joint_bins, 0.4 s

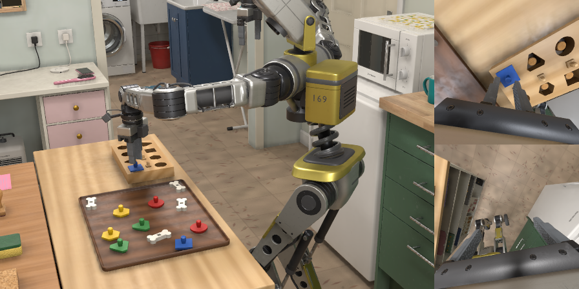R joints 125 57 -90 100 116 -115 49, 378 -278 346, 0 0 -100, 0 -100 0, 110. L joints 95 65 -104 98 -89 81 42, 443 351 76, 0 0 -100, 16 -99 0, 29. Torso joints 370. Base. Camera -745 1698 800, 51 -78 -36, -84 -54 -3

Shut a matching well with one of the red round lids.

128 128 128 128 128 128 128 255 129 187 130 169 118 134 111 68 128 128 128 128
